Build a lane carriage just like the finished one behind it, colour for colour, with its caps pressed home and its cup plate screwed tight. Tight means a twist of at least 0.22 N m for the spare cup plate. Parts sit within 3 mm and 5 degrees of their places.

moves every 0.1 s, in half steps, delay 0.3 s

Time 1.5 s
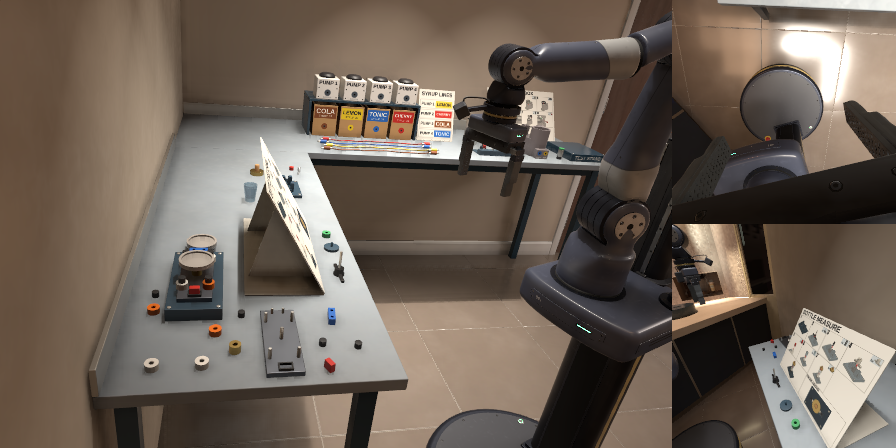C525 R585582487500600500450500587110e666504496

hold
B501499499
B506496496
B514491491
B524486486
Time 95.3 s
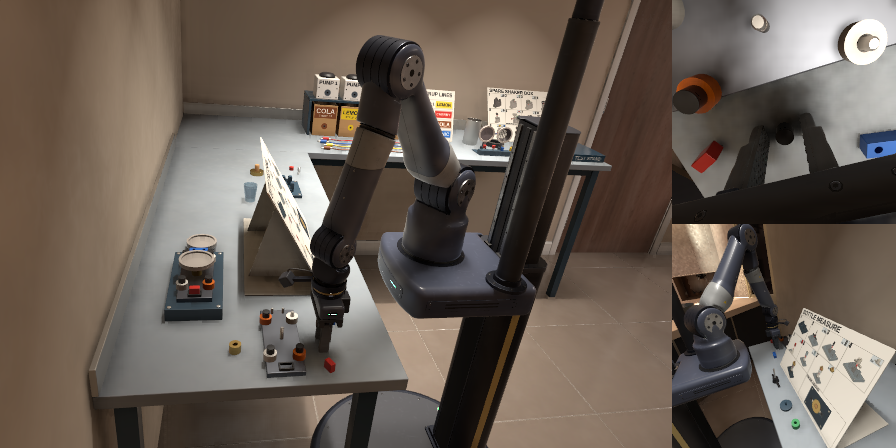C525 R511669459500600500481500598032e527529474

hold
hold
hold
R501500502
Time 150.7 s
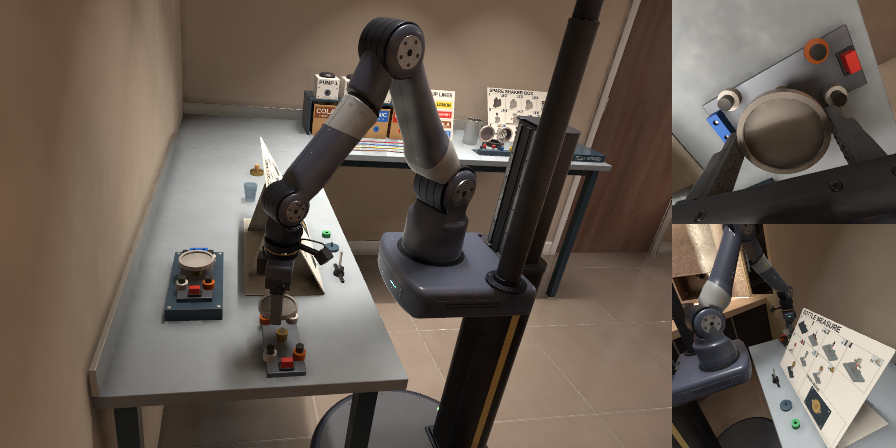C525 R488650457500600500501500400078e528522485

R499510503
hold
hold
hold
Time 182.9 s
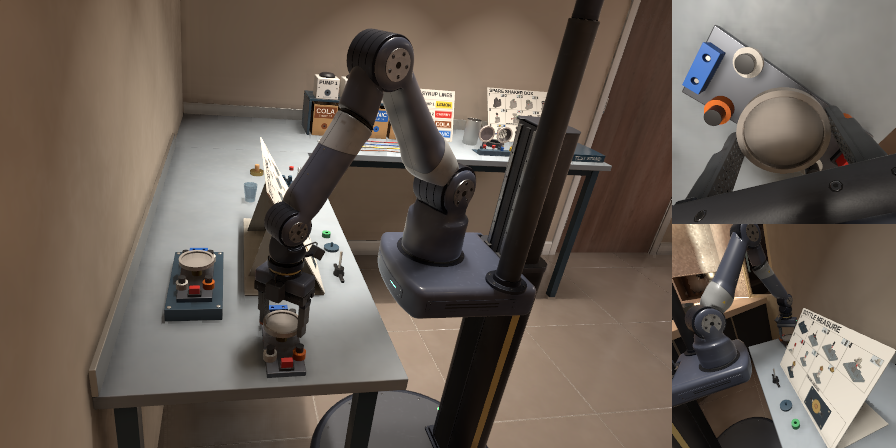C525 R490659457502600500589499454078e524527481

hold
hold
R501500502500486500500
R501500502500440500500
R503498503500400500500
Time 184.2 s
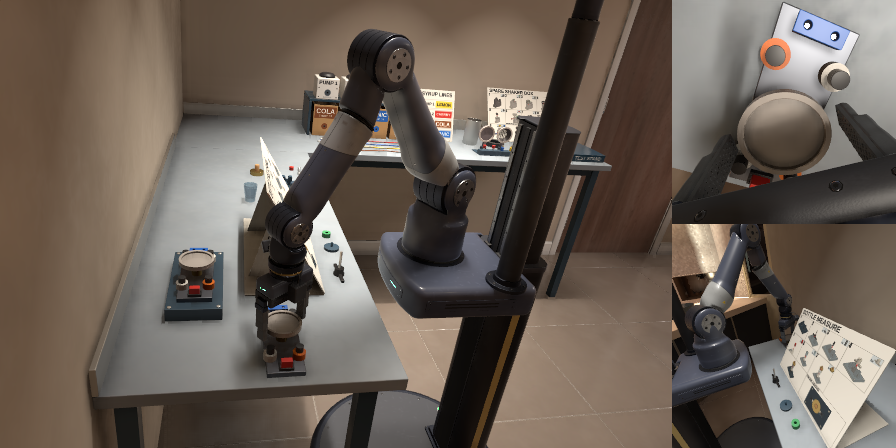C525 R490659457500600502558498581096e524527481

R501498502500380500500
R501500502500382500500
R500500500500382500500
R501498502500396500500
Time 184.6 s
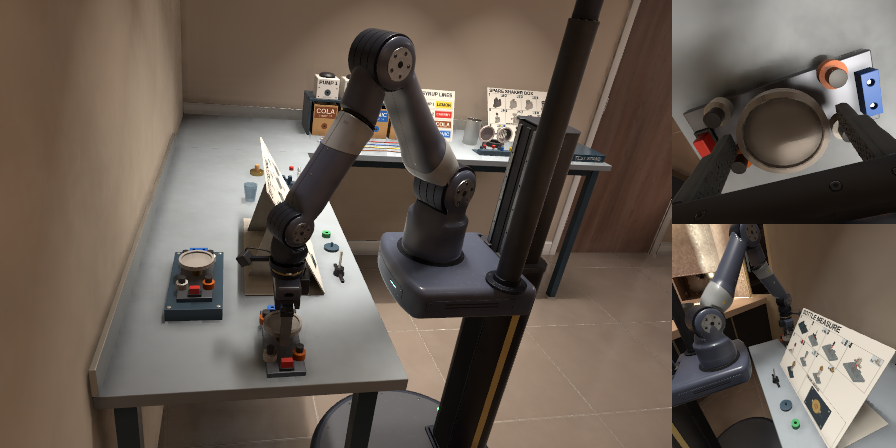C525 R490659458499600502473498596096e524527481

R503498501500440500500
R503500501500482500500
R501500502
hold
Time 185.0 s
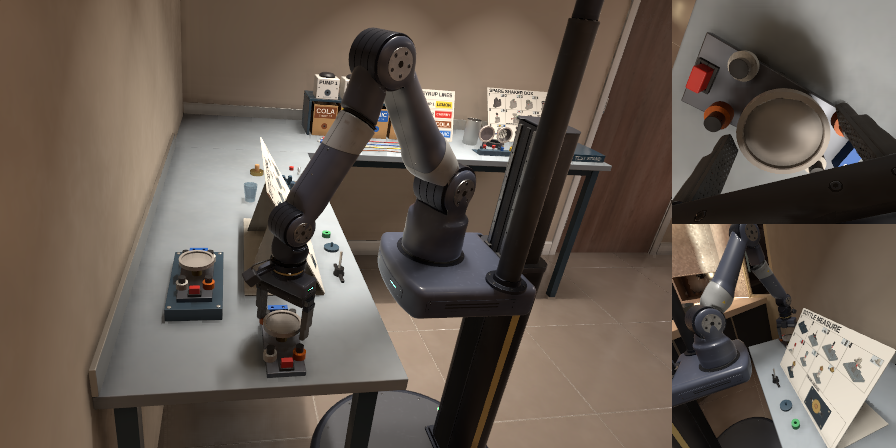C525 R490659457498600501412498548096e524527481

hold
R501498502500500500494
hold
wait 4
R501500502500500500494
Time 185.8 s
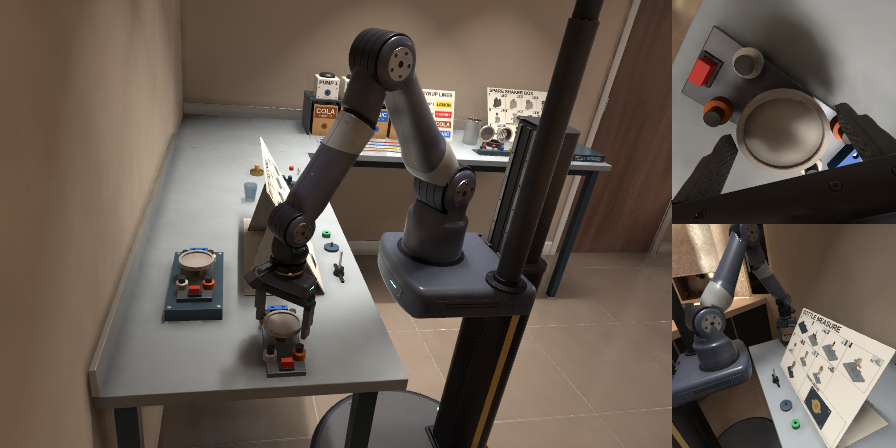C525 R490659457498600501411498545096e524527481

hold
R503498501500500500494
hold
R501498502498500501494
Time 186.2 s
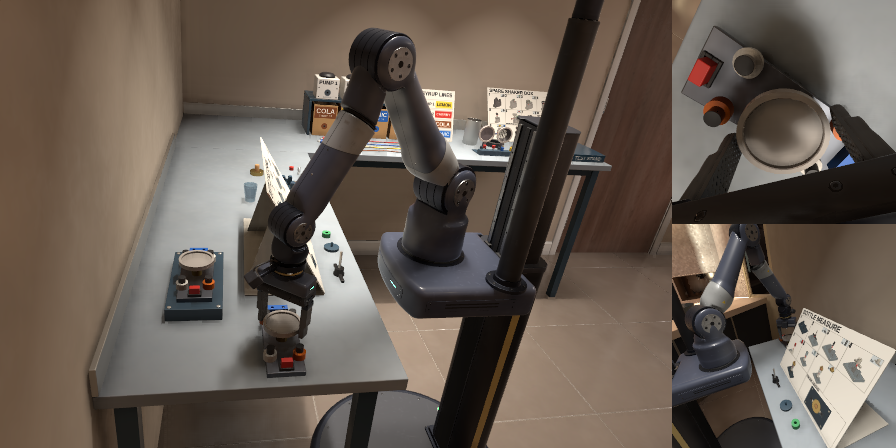C525 R490659457498600501411498545084e524527481

hold
R501498502500500500494
hold
hold
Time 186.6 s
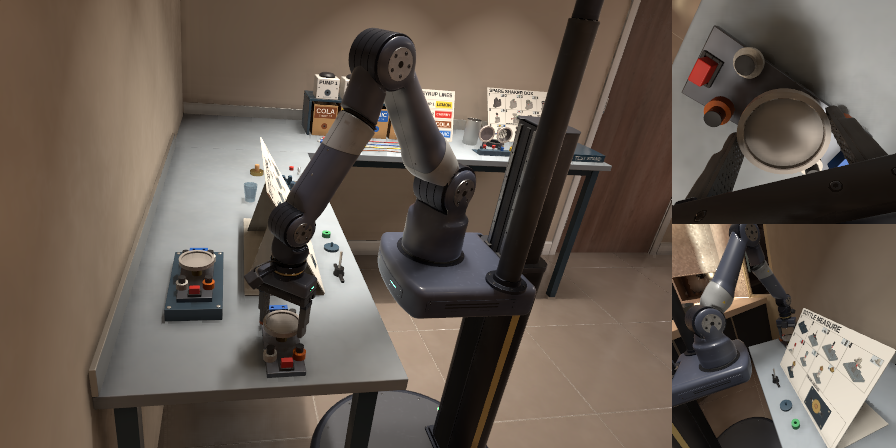C525 R490659457498600501411498545078e524527481

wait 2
R501498502500510500500
R501498502500540500500
R501498502500566500500
R501498502500578500500
R501498502500578500500
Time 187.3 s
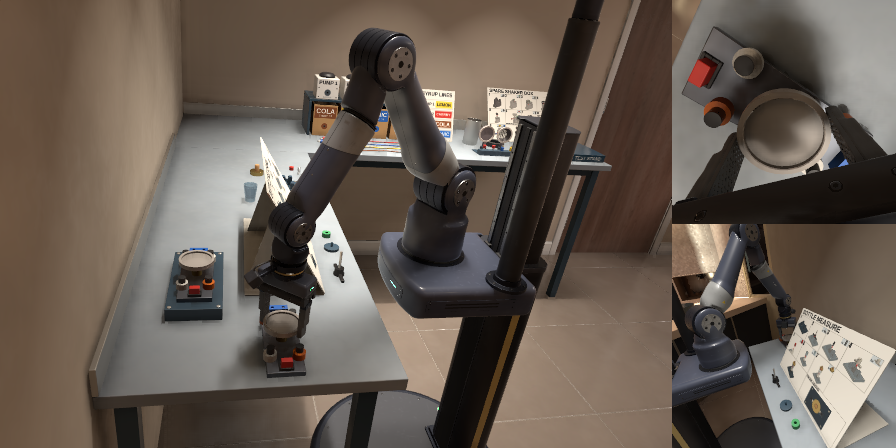C525 R490659457498600501412498548078e524527481

R501498502500578500500
R501498502500578500500
R501498502500578500500
R501498502500578500500
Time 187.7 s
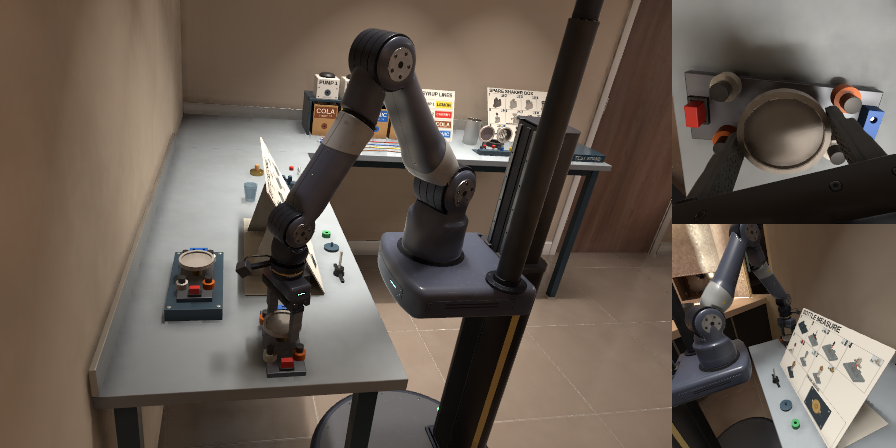C525 R490659457499600501444498583078e524527481

R501498502501578502500
R501498502501578502500
R501498502500578500500
R501498502500578500500
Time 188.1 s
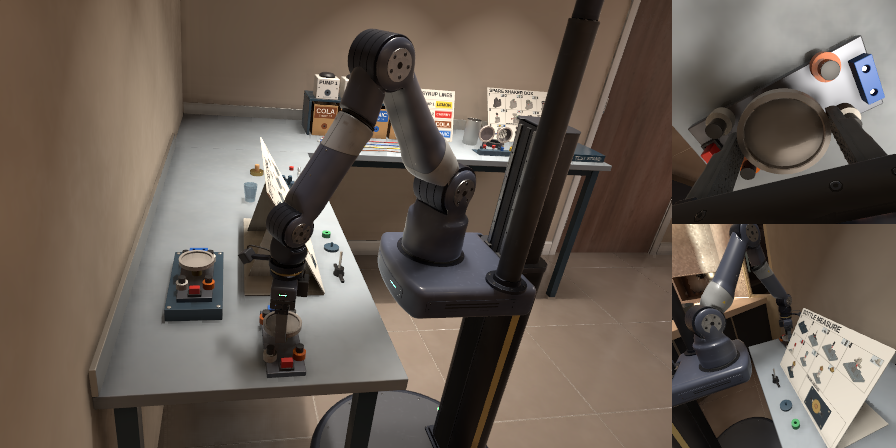C525 R490659457500600502508498600078e524527481

R501498502500578500500
R501498504500576500500
R501498504501578502500
R501498504501578502500
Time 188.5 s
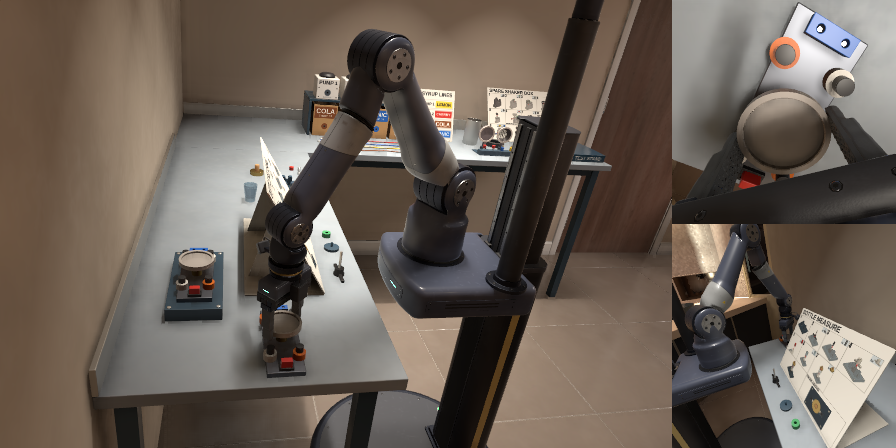C525 R490660457501600502563498578078e524527481

R501498502500578500500
R501498502499578503500
R501498502501578502500
R501498502501580502500
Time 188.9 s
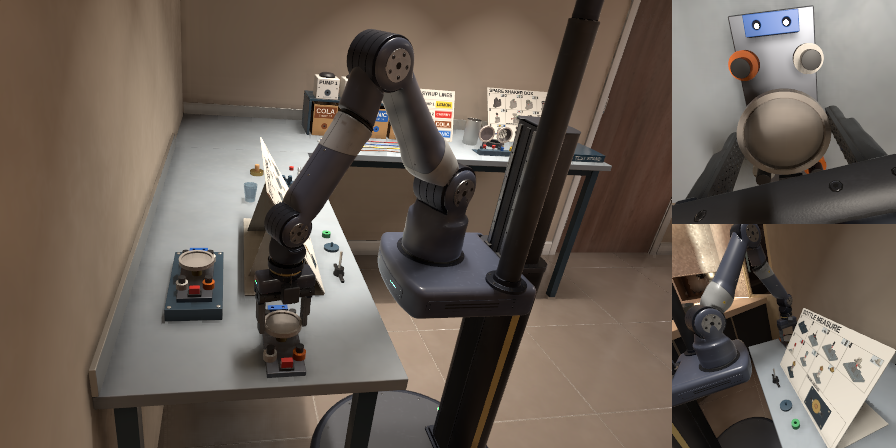C525 R490660457501600502596498530078e524527481

R501498502499568503500
R501498502499538503500
hold
hold
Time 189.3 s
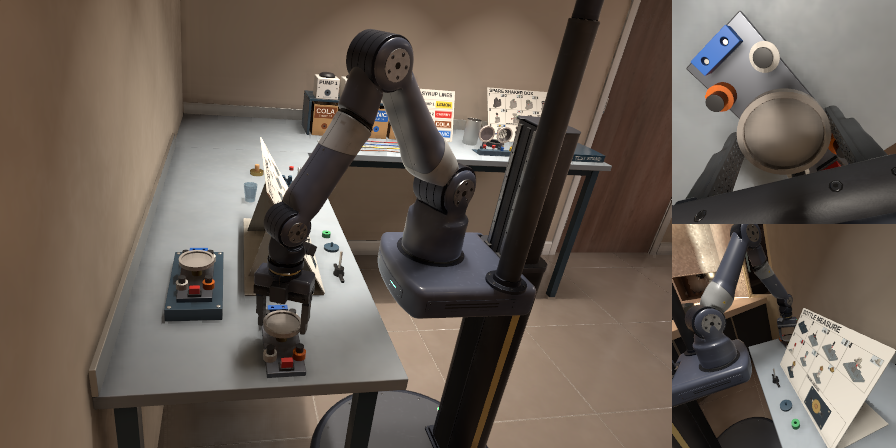C525 R490660457502600501595498470078e523527481

R501498502500500500519
hold
hold
hold
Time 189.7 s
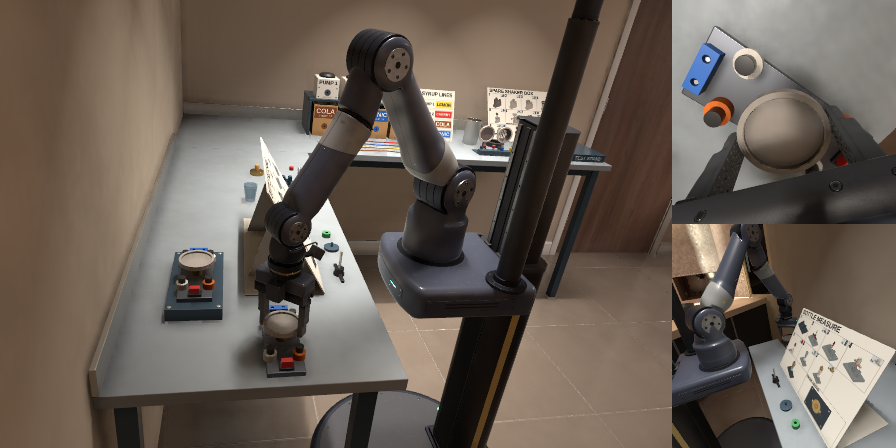C525 R490660457502600500589498455078e523527482

hold
hold
R501500502501500502500
hold
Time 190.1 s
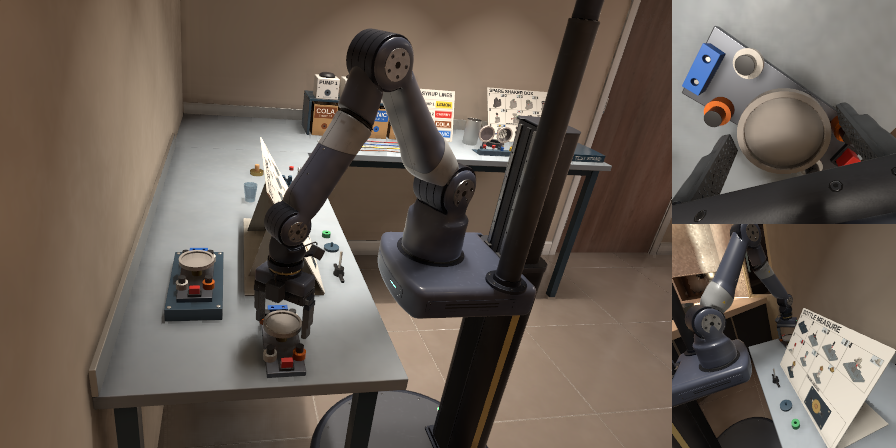C525 R490659457502600500589498455097e523527482

R501498502501500502500
R501498502
hold
hold
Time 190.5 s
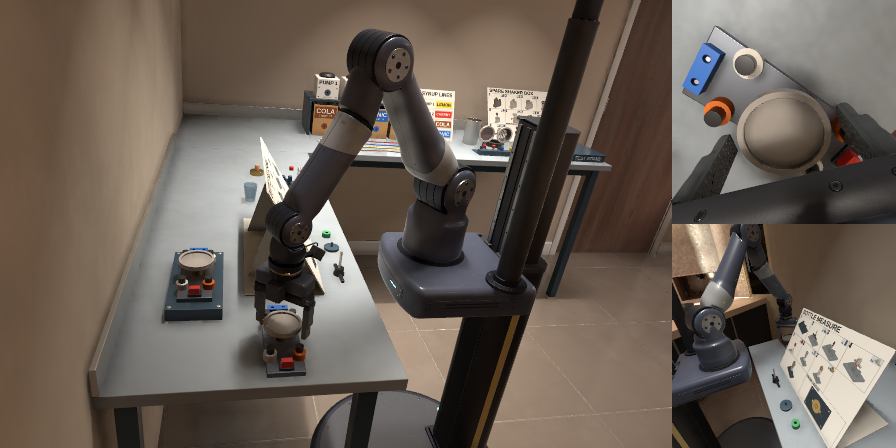C525 R490660457501600500589499454097e524527481

R501500502499472503500
R501500502498426501500
R501498502500394500500
R501498502500384500500
R503498501500382500500
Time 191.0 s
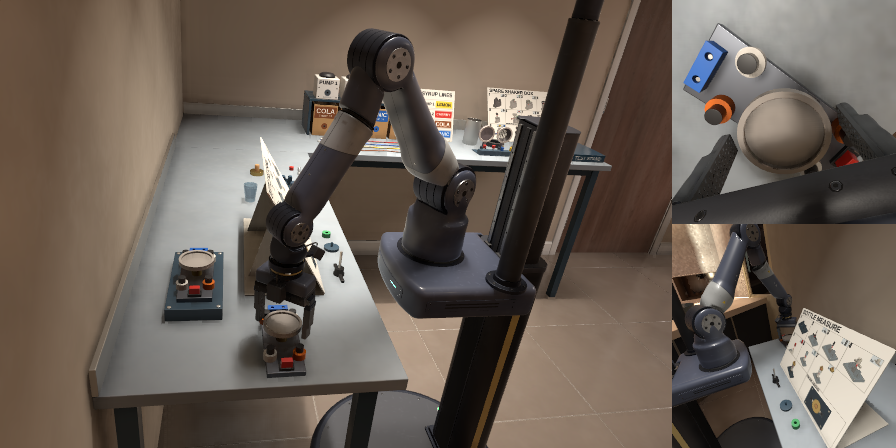C525 R490660457500600500593500462097e524527481

R503498501500380500500
R501498502500382500500
R501500502500384500500
R501500502500384500500
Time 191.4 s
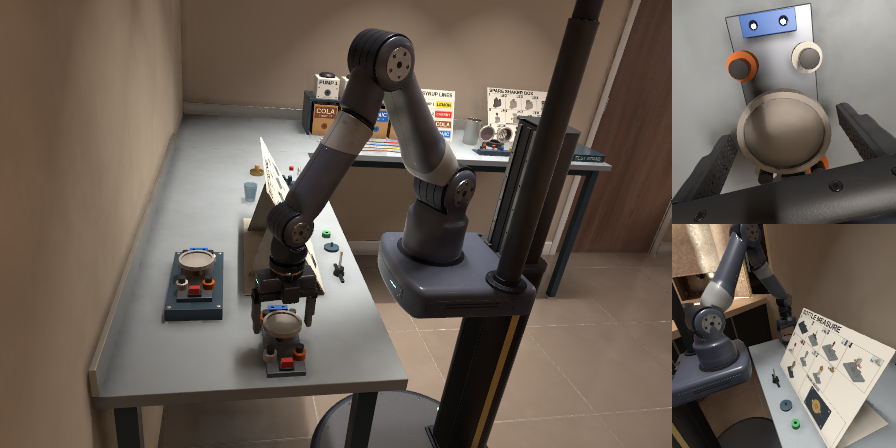C525 R490660457500600500594500534097e524527481

R501498502502382499500
R501498502502382499500
R501500502499384498500
R501500502499384498500
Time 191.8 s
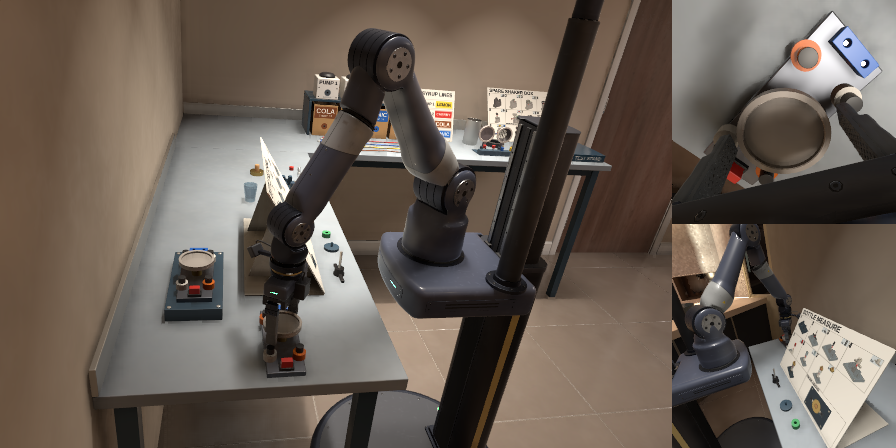C525 R490660457500600500532500595097e524527481

R501500504500380500500
R503498501500408500500
R503498501500456500500
R501498502
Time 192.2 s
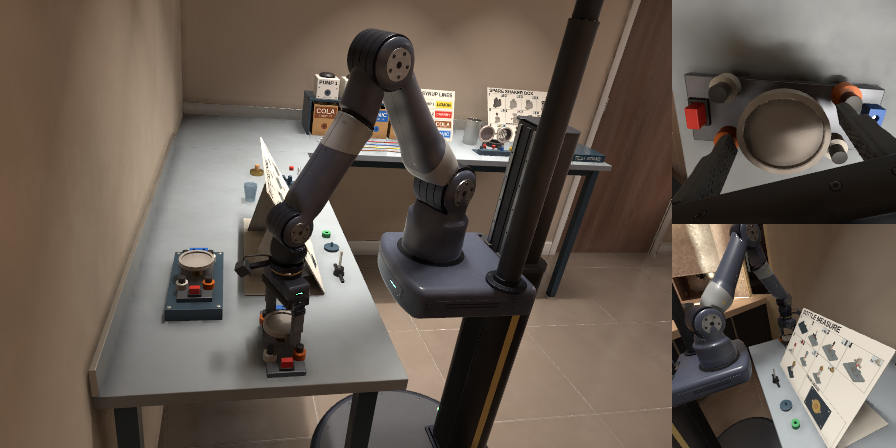C525 R490660457500600500437500578097e524527481

R501498502500500500500
hold
R501500502
hold
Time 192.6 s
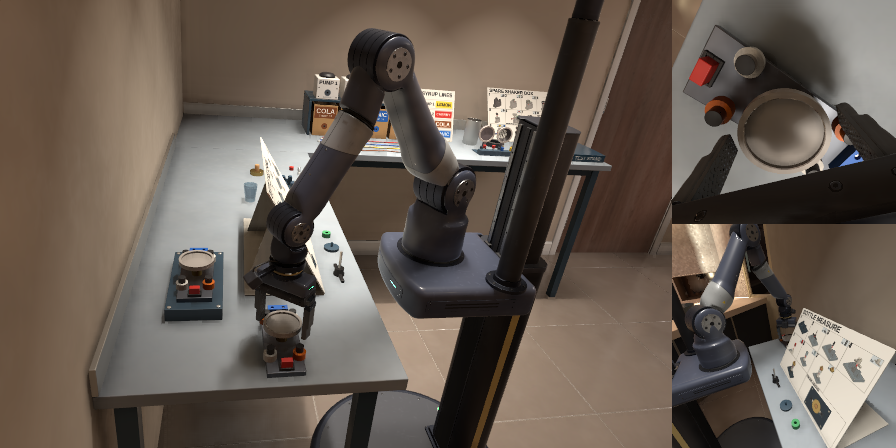C525 R490660457500600500411500545097e524527481

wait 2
R501498502500500500494
hold
R501498502500500500494
R501498502500500500494
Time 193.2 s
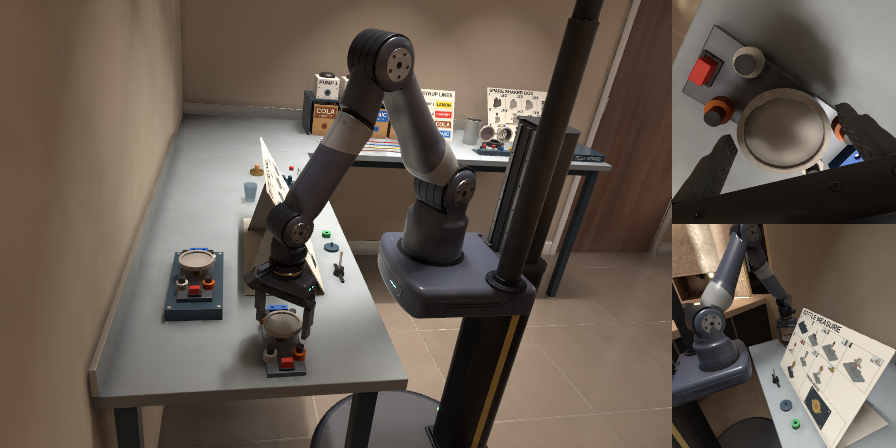C525 R490660457500600500411500545097e524527481

hold
R501500502500500500494
hold
R501498502500500500494
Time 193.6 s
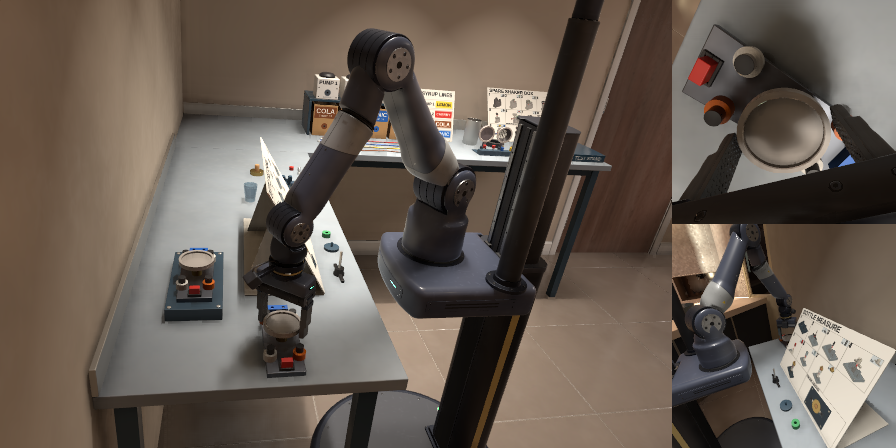C525 R490660457500600501411500545085e524527481

R501498502
R501498502498500501494
hold
hold
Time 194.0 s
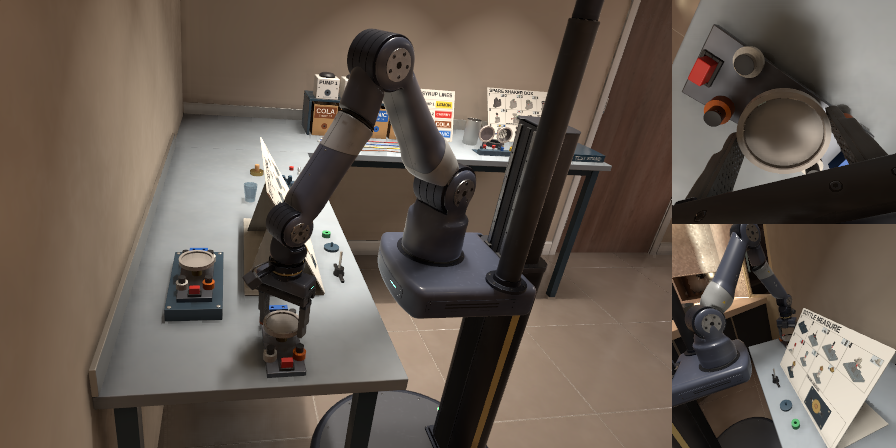C525 R490660457500600501411500545078e524527481

hold
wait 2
R501498502500518500500
R501498502500550500500
R501498502500570500500
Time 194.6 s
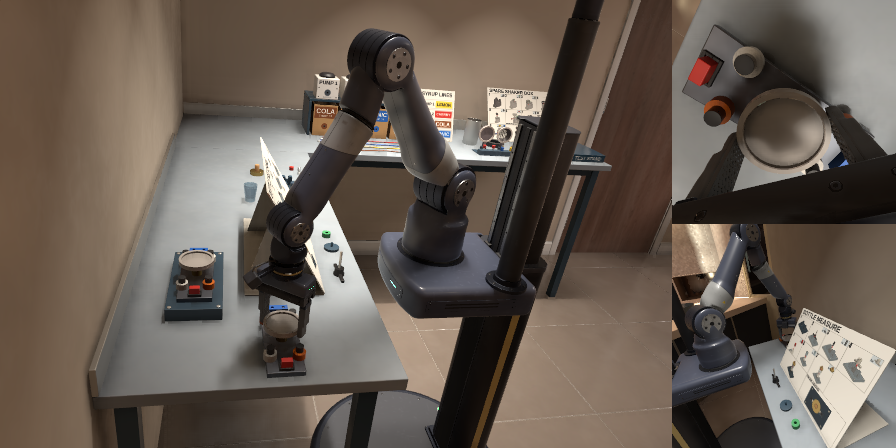C525 R490660457500600500411500545078e524527481

R501498502500578500500
R501498502501578502500
R501498502501578502500
R501498502500580500500
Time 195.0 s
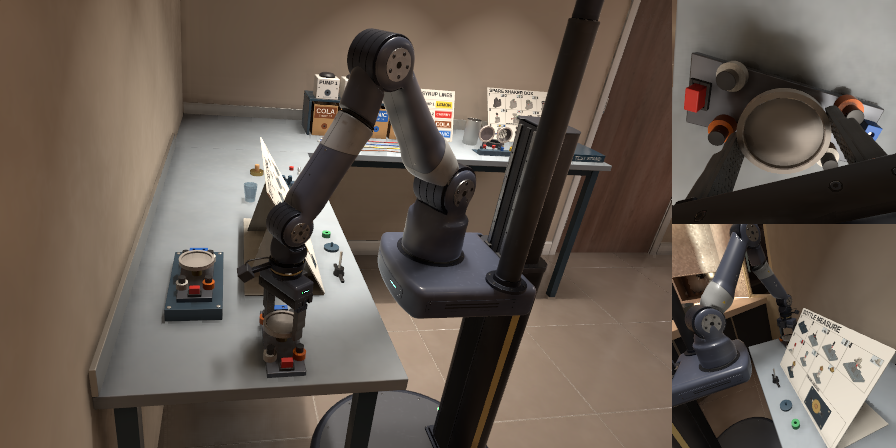C525 R490660457500600500435500576078e524527481

R501498502500578500500
R501498502500576500500
R501498502500576500500
R501498502501580502500
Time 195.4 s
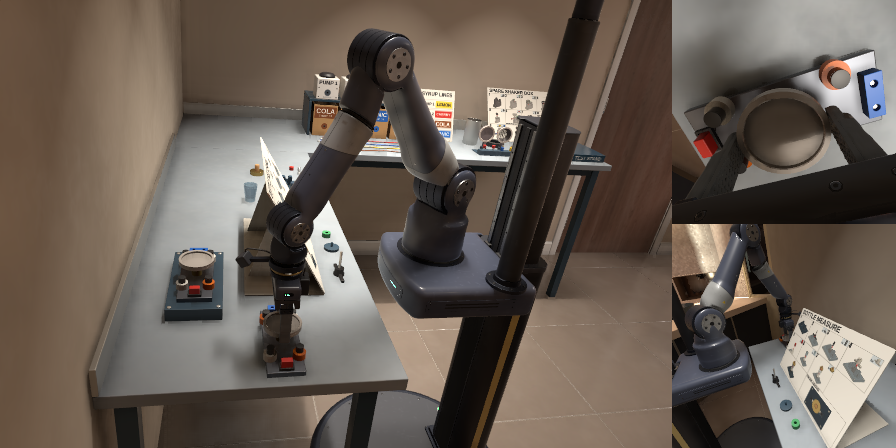C525 R490660457500600500490500600078e524527481

R501498502501578502500
R501498502500578500500
R501498502500578500500
R501498502500578500500
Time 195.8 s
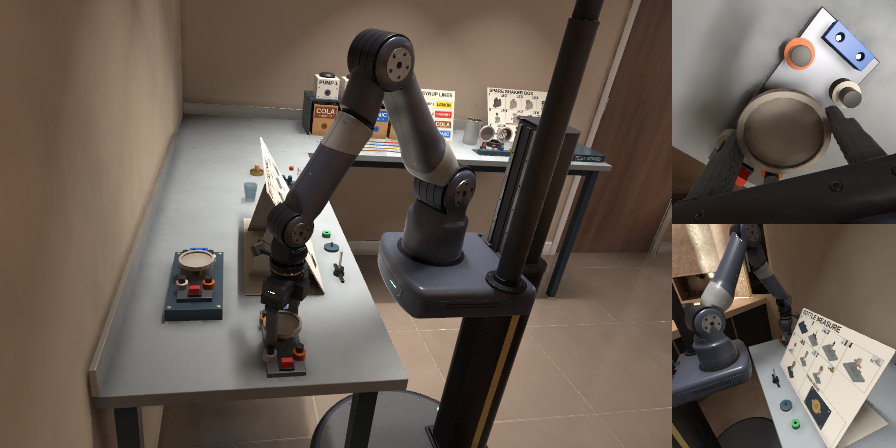C525 R490660457500600500548500588078e524527481

R501498502500578500500
R501498502500578500500
R501498502500578500500
R501498502500578500500
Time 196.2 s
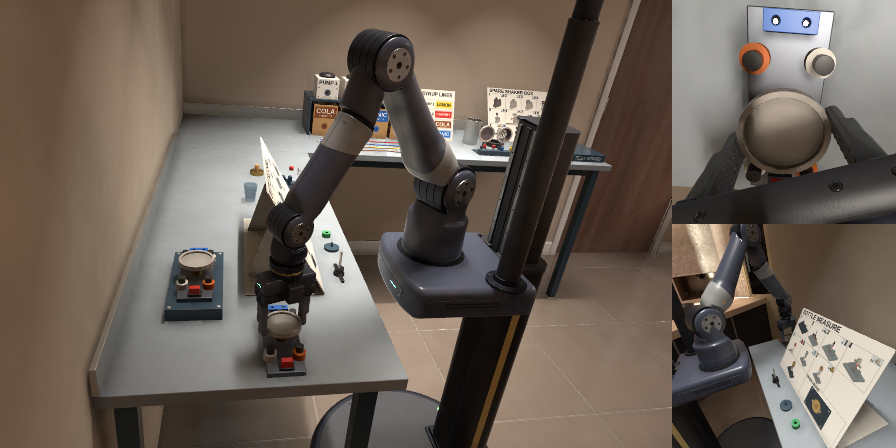C525 R490660457500600500585500552078e524527481

R501498502500578500500
R501498502500578500500
R501498502500560500500
R501498502500530500500
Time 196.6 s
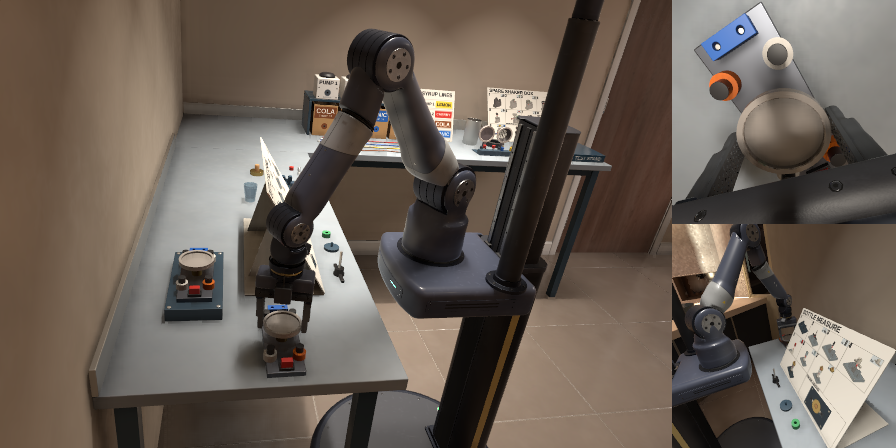C525 R490660457500600500599500488078e524527481

hold
hold
R501498502500500500519
hold
